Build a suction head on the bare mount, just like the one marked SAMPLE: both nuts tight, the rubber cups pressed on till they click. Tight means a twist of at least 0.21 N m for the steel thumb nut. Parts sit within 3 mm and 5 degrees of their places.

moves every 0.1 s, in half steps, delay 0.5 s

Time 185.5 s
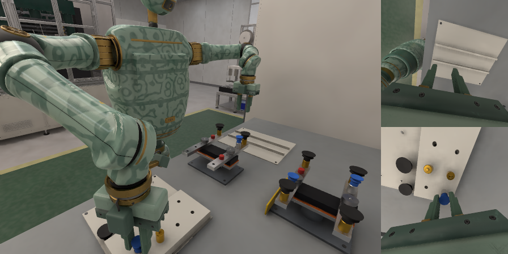C523 R478587308500600500597500476023e420505340 L566565457501600500573499431037e579499528

R534454592
R535466599
R536474604
R537478606
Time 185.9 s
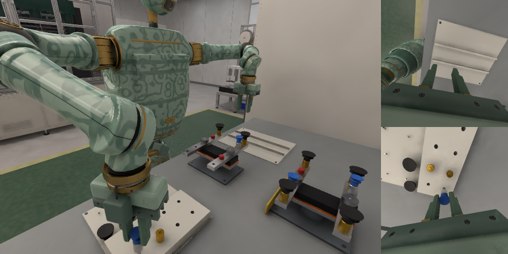C523 R478576309500600500597500476023e416499340 L566565457501600500573499431037e579499528

R537482606
R537484606502500501500e542484502
R537486608e554486504
R537490608e559490506
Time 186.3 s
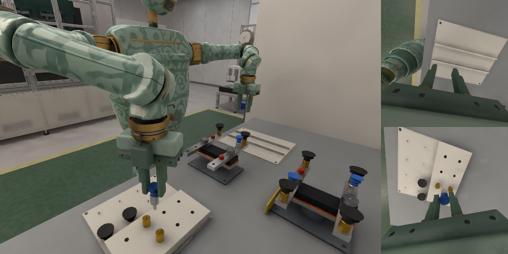C523 R485567329500600499597500476023e417494341 L566565457501600500573499431037e579499528

R537494606
R537496606
R537500608
R535504605
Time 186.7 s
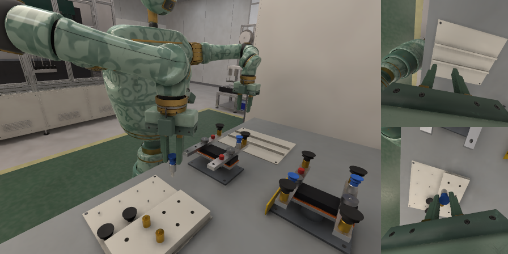C523 R494563354499600499597501476023e426491341 L566565457501600500573499431037e579499528

R531512587503500499500
R524518565
R512512538
R504504514
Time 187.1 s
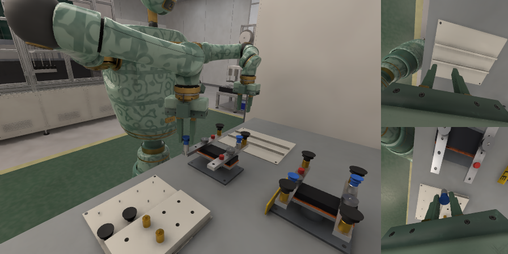C523 R501562374499600499597501476023e441490344 L566565457501600500573499431037e579499528

hold
hold
R500504500
R502508501
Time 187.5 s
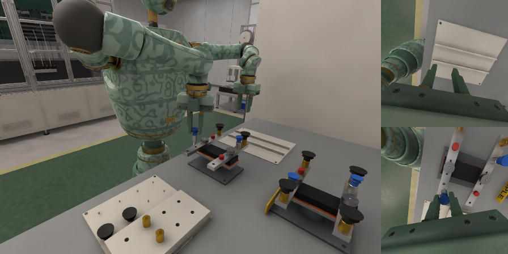C523 R507565391499600499597501476023e453493348 L566565457501600500573499431037e579499528

R499510502
R499512502
R500514500
R500514500
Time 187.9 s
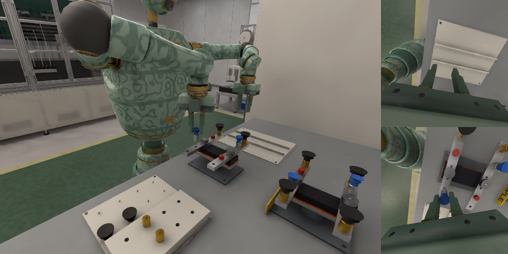C523 R507566391499600500597501476023e453493348 L566565457501600500573499431037e579499528

R499514502
R497512501
R498510499
R498506499
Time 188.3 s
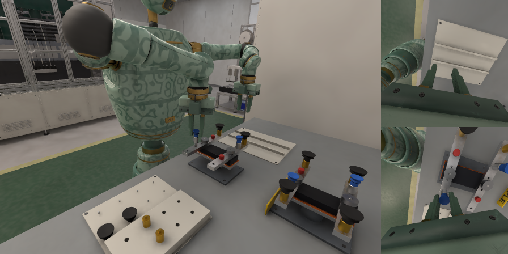C523 R507568391499600499597501476023e454495348 L566565457501600500573499431037e579499528

R500504500
hold
R499500502
hold
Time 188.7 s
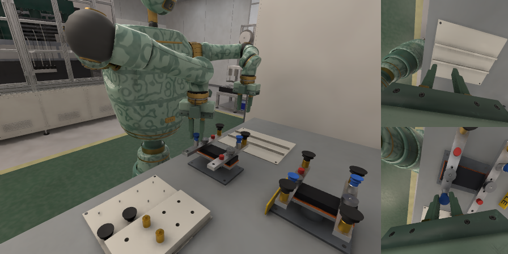C523 R507572391499600499597501476023e454497348 L566565457501600500573499431037e579499528

R500500500500500500511
hold
hold
hold
R496494499
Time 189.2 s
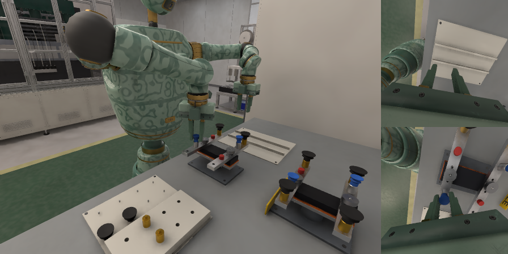C523 R507572391499600499597501476023e454497348 L566565457501600500573499431037e579499528

R489466488500496500500
R479440474500490500500
R462450451500482500500
R447478428500476500512
R440502418499472502500
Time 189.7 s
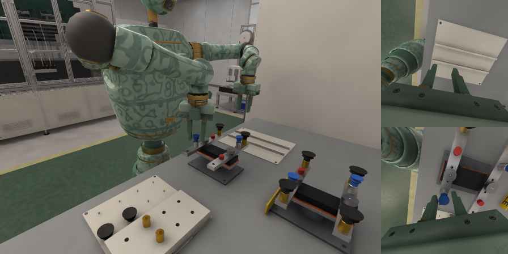C523 R507572391499600499597501476034e454497348 L566565457501600500573499431037e579499528

R440518418499472502500
R441530420499472502500
R441536420500472500500
R440542422500472500500
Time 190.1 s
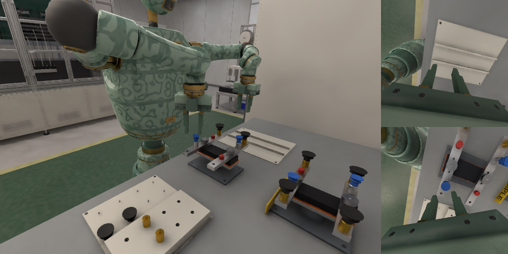C523 R501563383500600500599500485034e441490344 L566565457501600500573499431037e579499528

R442546425499472502500
R443548425497472501500
R445548426498472499500
R445552428500472500500
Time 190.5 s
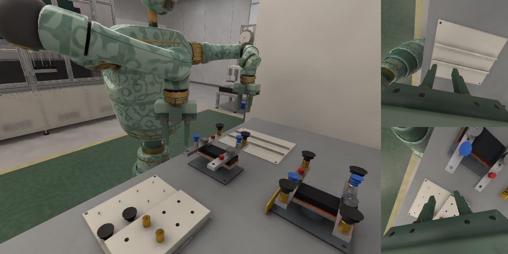C523 R488567366499600500600501507046e422492341 L566565457501600500573499431037e579499528

R448554431499474502500
R458548443497482501500e475528504
R468540457498490499500
R483524477500496500500
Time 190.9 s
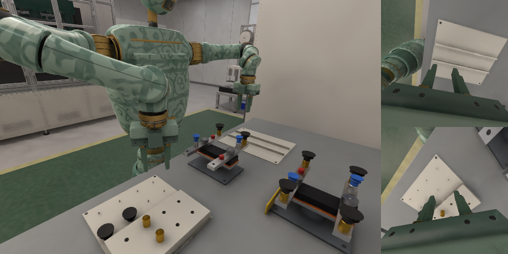C523 R475579347500600501595500530046e409497341 L566565457501600500573499431037e579499528

hold
hold
R499498502
R500500500
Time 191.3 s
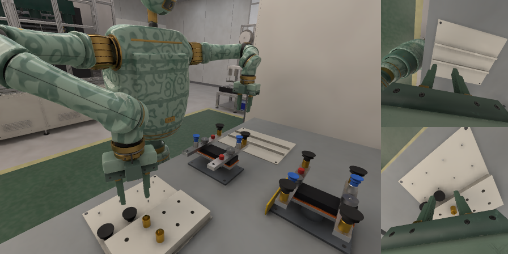C523 R466589335499600501590501543046e402503342 L566565457501600500573499431037e579499528

R500510500498500499500
R500520500
R499528502
R499530502
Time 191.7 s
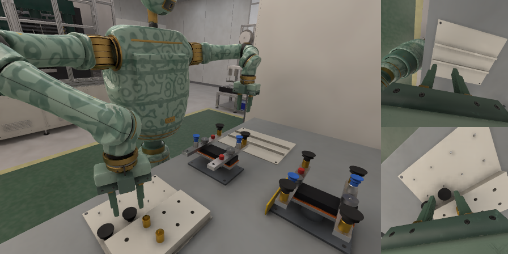C523 R465591333499600501590501544046e402503342 L566565457501600500573499431037e579499528

R500518500
R500506500
hold
hold
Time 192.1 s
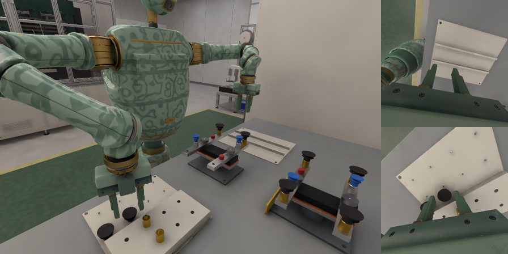C523 R465594333499600500590501544046e403505342 L566565457501600500573499431037e579499528

R500500500500500500479
hold
hold
hold
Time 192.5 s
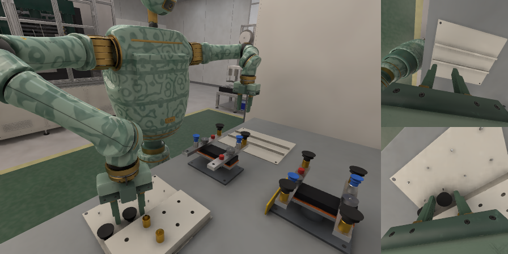C523 R465597333499600500590501544046e404506342 L566565457501600500573499431037e579499528

hold
hold
R499492502
R501462498
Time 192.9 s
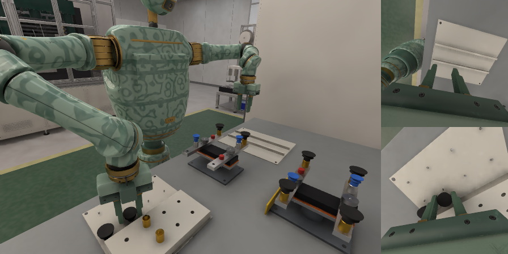C523 R465598333499600500590501544029e404506342 L566565457501600500573499431037e579499528

R509430493
R531422479
R552434465
R555472464
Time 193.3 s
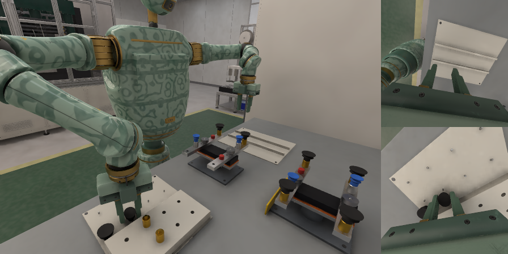C523 R465597333499600500590501544027e404506342 L566565457501600500573499431037e579499528

R543506473
R522514486
R506504496
hold
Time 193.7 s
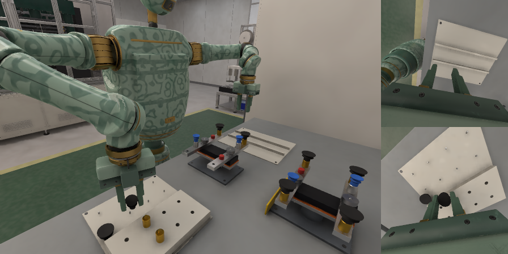C523 R473582328499600500590500544027e407500342 L566565457501600500573499432037e579499528

hold
R500502500
R498506499
R497510501500500500490
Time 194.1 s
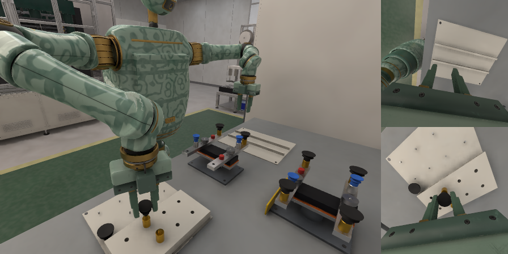C523 R477584325499600501590501544031e413501341 L566565457501600500573499431037e579499528

R499512502
R500514500
R500518500
R499518502
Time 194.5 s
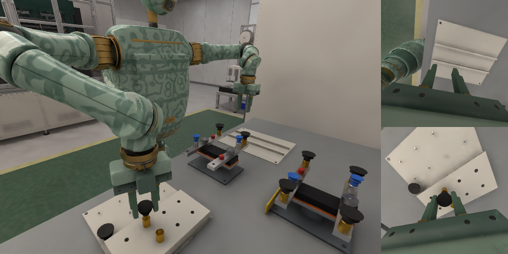C523 R477584325499600500590501544033e413501341 L566565457501600500573499431037e579499528

R499522502
R497524501
R497520501
R497508501
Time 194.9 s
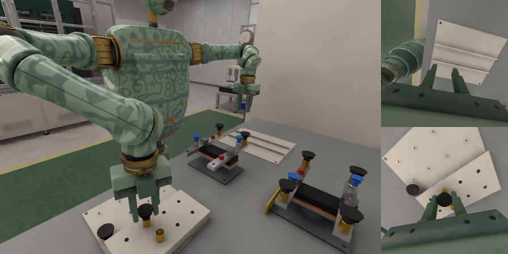C523 R477587325499600500590501544033e414502340 L566565457501600500573499431037e579499528

R497492501
R499460502
R504430506
R528432529
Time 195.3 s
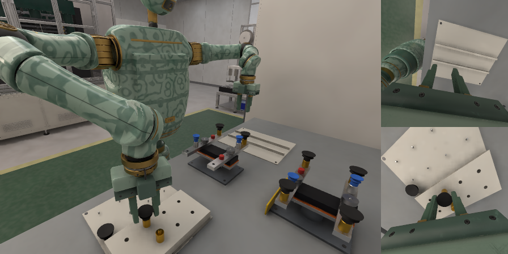C523 R477587325499600500590501544033e414503340 L566565457501600500573499431037e579499528

R554450553
R569464562
R571468565e563480501
R570470567e566480504
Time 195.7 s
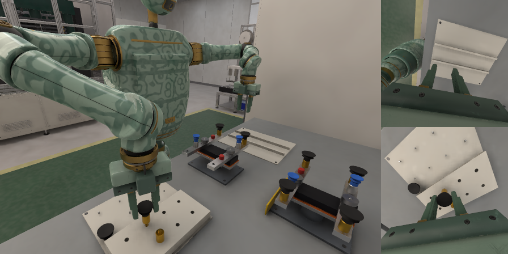C523 R478578326500600500590500544033e412499341 L566565457501600500573499431037e579499528

R569472569e568484507
R570478567e571490510
R571480565e569490514
R570482567
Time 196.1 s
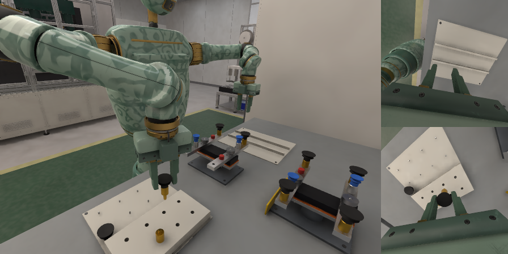C523 R493570340499600500590501544033e423494341 L566565457501600500573500431037e579499528

R568486566
R557498556
R541510540
R521510520
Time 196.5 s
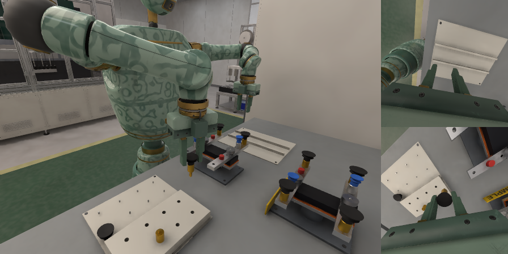C523 R506566352499600500590501544033e438491343 L566565457501600500573499431037e579499528

R506502506
hold
hold
hold
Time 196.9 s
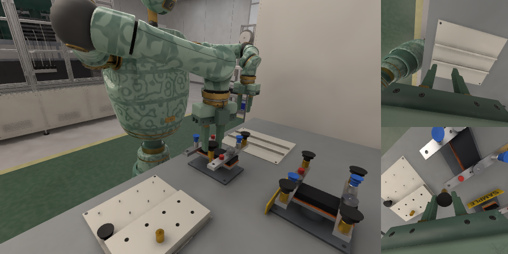C523 R518565364498600500590502544033e452492348 L566565457501600500573499431037e579499528

R499504502
R497508501
R497510501
R500512500
R500514500
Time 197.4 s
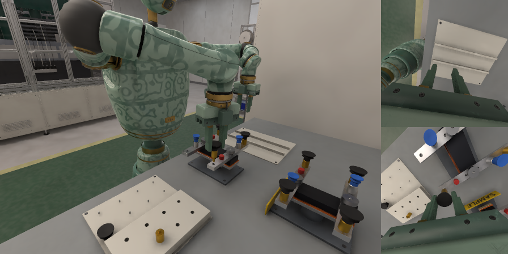C523 R519566365499600500590501544033e453492348 L566565457501600500573499431037e579499528

R500514500
R499512502
R497512501
R497510501
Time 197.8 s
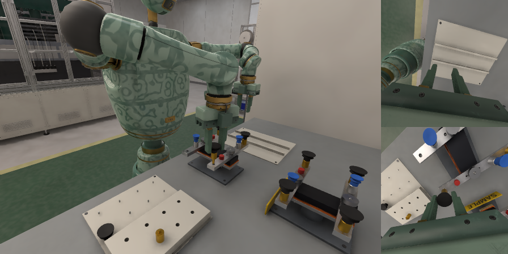C523 R519568365499600500590501544033e453493348 L566565457501600500573499431037e579499528

R497508501
hold
R499500502
hold
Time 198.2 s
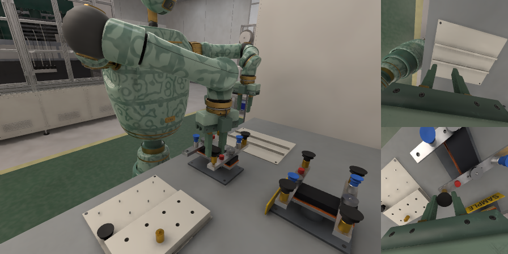C523 R519571365499600500590501544033e454495348 L566565457501600500573499431037e579499528

hold
R499500502500500500511
hold
hold
hold
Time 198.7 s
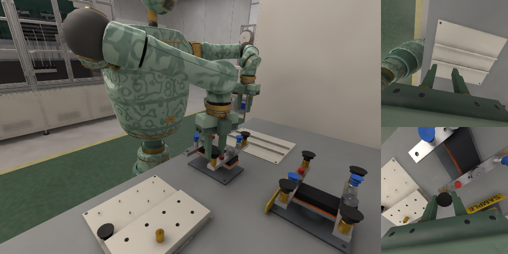C523 R519572365499600500590501544033e454496348 L566565457501600500573499431037e579499528

R495480496
R489448494
R472440482
R445460462
R425488448
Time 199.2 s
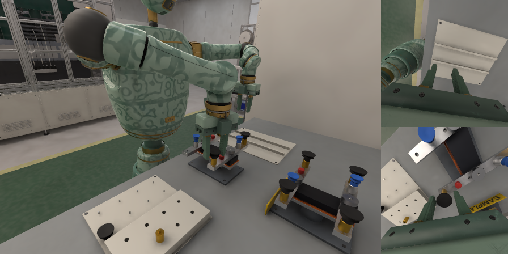C523 R519572365499600500590501544044e454496348 L566565457501600500573499431037e579499528

R418508444
R419522446500500500497
R421528447
R421532447
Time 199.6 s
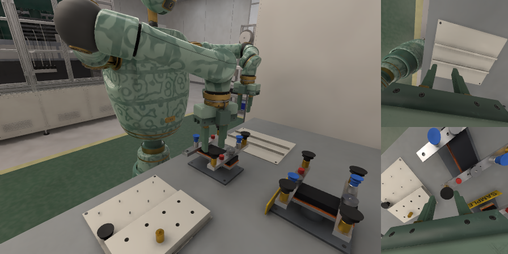C523 R515563362499600500590501544044e446490346 L566565457501600500573499431037e579499528

R421536447
R422538450
R424540450
R424542450
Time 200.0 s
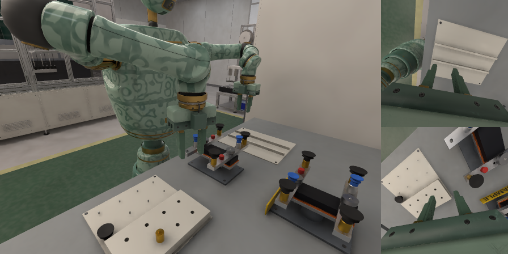C523 R498565350500600500590500544041e427492341 L566565457501600500573499431037e579499528

R427542449
R429544450
R426546451
R435544456
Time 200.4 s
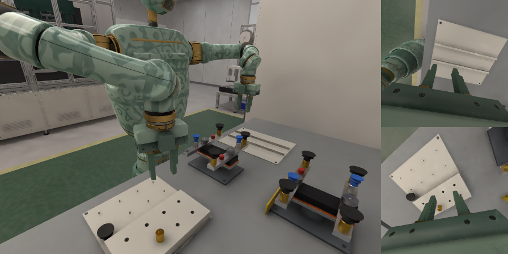C523 R481573339500600500590500544041e411496341 L566565457501600500573499431037e579499528

R448540467
R466528477
hold
hold
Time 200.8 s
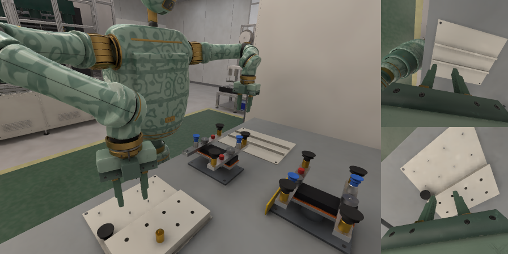C523 R465583328500600500590500544041e400501343 L566565457501600500573499431037e579499528

R500498500
hold
R499506502
R499516504
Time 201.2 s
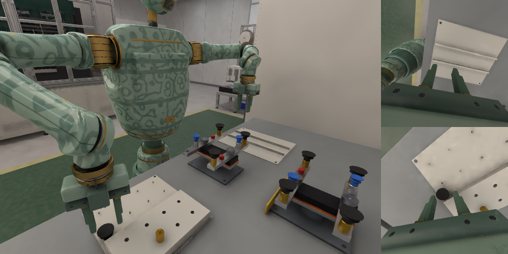C523 R456591321500600501590500544041e396504344 L566565457501600500573499431037e579499528

R499524502502498501500
R500530500
R500526500500500500500
R499512502
